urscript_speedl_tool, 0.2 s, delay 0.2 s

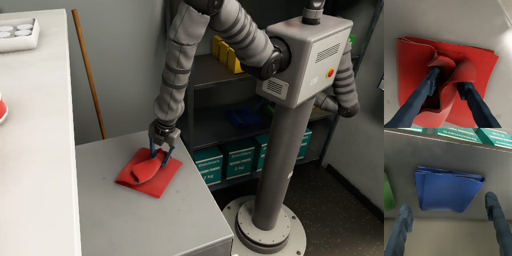R 414 895 1415, -31 88 36, -76 0 -65, 124. L -118 692 742, -20 97 10, 89 22 -41, 29. Camera 1037, 0 60 80, 100 0 0

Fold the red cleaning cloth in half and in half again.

speedl(in_tool([0.000, 0.000, 0.000, 0.00, 0.00, 0.00]), a=5) # right
rq_move(0) # right
speedl(in_tool([-0.002, 0.086, -0.066, -0.33, -0.01, -0.02]), a=5) # left
rq_move(155) # left
